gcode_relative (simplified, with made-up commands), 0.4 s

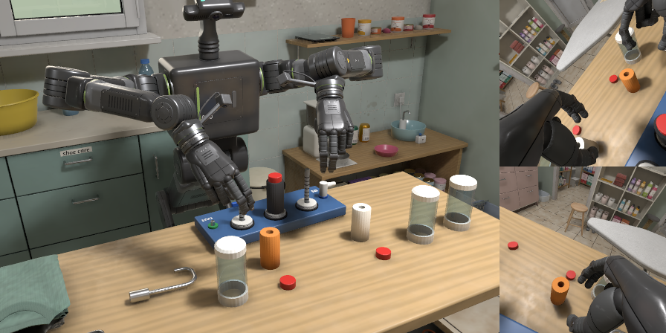R 616 -160 147, -1 36 -93, 100 7 1, 50, tips 15 15 124, 23 80 125, 6 80 125, -10 40 66, -21 39 59. L 594 61 182, 0 0 -100, -91 41 0, 46, tips 15 -17 124, 23 -78 125, 6 -78 125, -10 -40 66, -22 -39 59. Camera 1400 -473 576, -85 37 -39, 41 91 -3

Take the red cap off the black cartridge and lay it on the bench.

T1 G91 G1 X-26.8 Y-21.8 Z5.4 A13.3 B1.3 C-3.1 S43.9
T1 M100 (thumb) -0.6 -0.9 0.8
T1 M100 (index) 0.0 -0.1 0.0
T1 M100 (middle) 0.0 -0.1 0.8
T1 M100 (ring) 0.0 0.0 1.2
T1 M100 (little) 1.0 0.0 0.9
T2 G91 G1 X-44.7 Y-48.7 Z0.5 A0.2 B0.2 C-3.2 S46.5
T2 M100 (index) 0.0 0.9 0.0
